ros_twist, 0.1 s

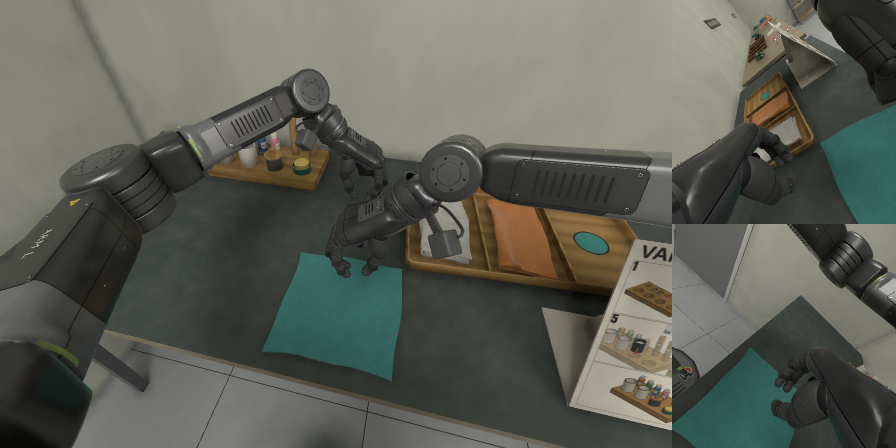R 384 67 190, 0 2 -100, -15 99 2, 16, tips 15 31 125, 24 62 125, 6 63 125, -10 40 66, -21 39 60. L 572 94 191, 1 -2 -100, -15 99 -2, 17, tips 15 -31 124, 23 -62 126, 7 -63 125, -10 -40 66, -21 -39 60. Base. Head 14 43. Camera 87 22 591, 68 18 -71, 25 -97 -1

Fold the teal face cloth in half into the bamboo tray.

right_twist: {linear: {x: 0.002, y: -0.004, z: 0.000}, angular: {x: 0.00, y: 0.00, z: 0.00}}
right_gripper: {position: 0.016}
right_thumb: {thumb_x: 0.000, thumb_y: 0.000, thumb_z: 0.000}
right_index: {index_x: 0.000, index_y: 0.000, index_z: 0.000}
right_middle: {middle_x: 0.000, middle_y: 0.000, middle_z: 0.000}
right_ring: {ring_x: 0.000, ring_y: 0.000, ring_z: 0.000}
right_little: {little_x: 0.000, little_y: 0.000, little_z: 0.000}
left_twist: {linear: {x: 0.002, y: -0.004, z: -0.001}, angular: {x: 0.00, y: 0.00, z: 0.00}}
left_gripper: {position: 0.017}
left_thumb: {thumb_x: 0.000, thumb_y: 0.000, thumb_z: 0.000}
left_index: {index_x: 0.000, index_y: 0.000, index_z: 0.000}
left_middle: {middle_x: 0.000, middle_y: 0.000, middle_z: 0.000}
left_ring: {ring_x: 0.000, ring_y: 0.000, ring_z: 0.000}
left_little: {little_x: 0.000, little_y: 0.000, little_z: 0.000}
cmd_vel: {linear: {x: -0.155, y: 0.057}, angular: {z: 0.05}}
head: {pan: 0.00, tilt: 0.00}
